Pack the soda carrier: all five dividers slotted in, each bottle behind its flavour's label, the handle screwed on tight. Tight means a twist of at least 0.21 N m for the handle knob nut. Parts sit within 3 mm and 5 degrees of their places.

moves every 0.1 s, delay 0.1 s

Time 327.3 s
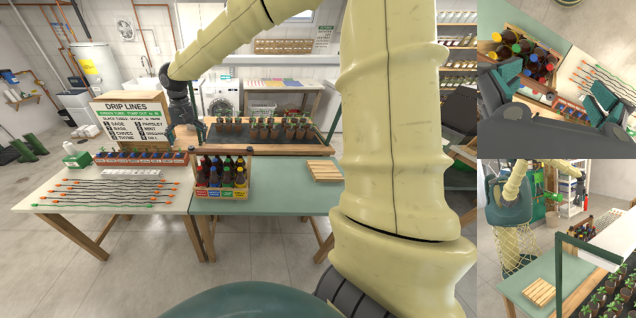C538 R449585387500600500402500479112e545475337

hold
hold
hold
hold
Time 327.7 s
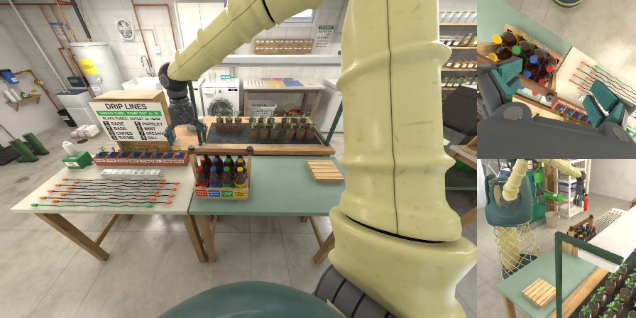C538 R449585387501600500402501479112e545475337

hold
hold
hold
hold
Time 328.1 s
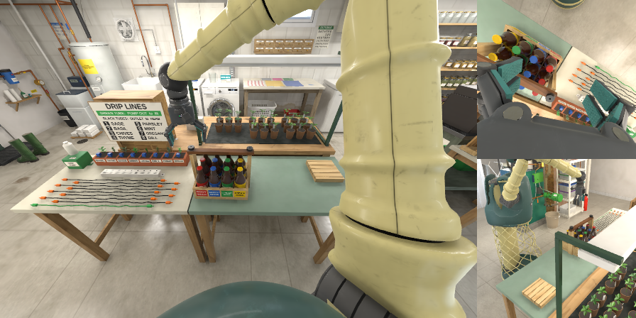C538 R449585387501600500402501479112e545475337

hold
hold
hold
hold
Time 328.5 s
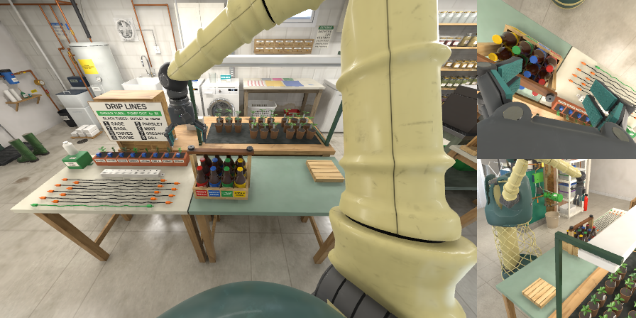C538 R449585387501600500402501479112e545475338

done
